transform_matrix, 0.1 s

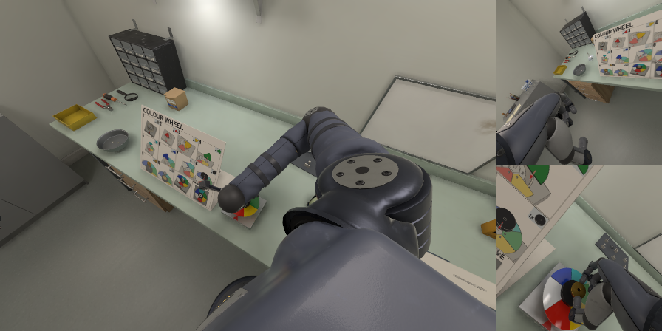R 345 -273 80, 0 0 -100, 36 -93 0, 15, tips 16 26 107, 17 67 108, 6 45 63, -10 43 56, -22 42 51. L 511 221 337, 0 0 -100, -92 39 0, 31, tips 16 -15 107, 16 -79 108, 6 -44 74, -10 -40 66, -21 -39 59. Head -45 52. Camera 103 -53 703, 44 -43 -79, -71 -71 0
right matrix: 0.931 0.365 0.001 0.345 0.365 -0.931 0.001 -0.273 0.001 0.000 -1.000 0.080; gripper: 0.015; thumb: 0.016 0.026 0.107; index: 0.017 0.067 0.108; middle: 0.006 0.045 0.063; ring: -0.010 0.043 0.056; little: -0.022 0.042 0.051
left matrix: -0.388 -0.922 -0.003 0.511 -0.922 0.388 0.000 0.221 0.001 0.002 -1.000 0.337; gripper: 0.031; thumb: 0.016 -0.015 0.107; index: 0.016 -0.079 0.108; middle: 0.006 -0.044 0.074; ring: -0.010 -0.040 0.066; little: -0.021 -0.039 0.059
head: -0.785 0.908

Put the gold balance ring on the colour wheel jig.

right matrix: 0.931 0.365 0.001 0.345 0.365 -0.931 0.001 -0.273 0.001 0.000 -1.000 0.078; gripper: 0.001; thumb: 0.017 0.030 0.104; index: 0.018 0.060 0.105; ring: -0.011 0.042 0.056
left matrix: -0.389 -0.921 -0.003 0.511 -0.921 0.389 0.000 0.220 0.001 0.002 -1.000 0.337; gripper: 0.032; index: 0.015 -0.079 0.108; ring: -0.010 -0.041 0.066
